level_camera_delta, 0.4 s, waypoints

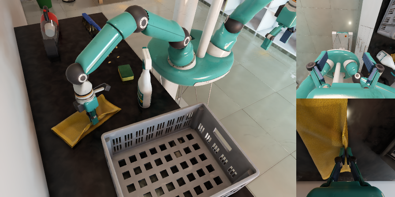R -182 672 462, 10 99 -10, 74 -15 -66, 4. L 482 370 612, 0 100 0, -87 0 -49, 96. Camera 715, 5 75 66, 100 -6 0

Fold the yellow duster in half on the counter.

R500508501500500500497 L500500500
